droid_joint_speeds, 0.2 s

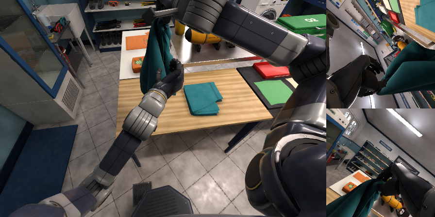R joints 44 101 -69 103 41 -65 62, 598 -140 1420, 64 7 -77, 76 8 64, 1, tips 18 42 123, 24 59 127, 4 57 125, -12 51 122, -28 52 109. L joints -16 26 -36 115 -16 -50 -64, 474 -124 1304, 100 0 0, 0 100 -1, 25, tips 15 -27 124, 21 -67 125, 4 -68 125, -12 -68 122, -28 -70 109. Torso joints 750. Base. Camera 91 -32 1604, 59 -12 -80, -22 -98 -1

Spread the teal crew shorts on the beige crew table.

[0.00, 0.00, 0.00, 0.00, 0.00, 0.00, 0.00, 1.00, 0.000, 0.000, 0.000, 0.000, 0.000, 0.000, 0.000, 0.000, 0.000, 0.000, 0.000, 0.000, 0.000, 0.000, 0.000, 0.00, -0.01, 0.00, 0.00, 0.00, 0.01, 0.00, 0.73, 0.000, 0.000, 0.000, 0.000, 0.000, 0.000, 0.000, 0.000, 0.000, 0.000, 0.000, 0.000, 0.000, 0.000, 0.000, 0.000, 0.000, 0.000, 0.00]
